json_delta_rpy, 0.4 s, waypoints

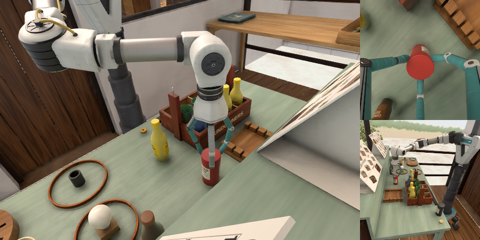R 651 -333 106, 0 0 -100, 100 -9 0, 49, tips 0 -30 198, 26 16 199, -28 17 199. Base. Camera 819 -732 566, -44 67 -60, 87 48 -9

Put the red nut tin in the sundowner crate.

{"arm": {"position": {"x": 0.3, "y": -0.1, "z": 18.3}, "grip": 0.20, "thumb": {"thumb_x": 0.0, "thumb_y": 25.0, "thumb_z": -7.0}, "index": {"index_x": -34.4, "index_y": -20.1, "index_z": -13.7}, "middle": {"middle_x": 35.5, "middle_y": -21.4, "middle_z": -13.7}}, "base": {"forward": 0.0, "left": -0.2, "turn_left": 0.0}}
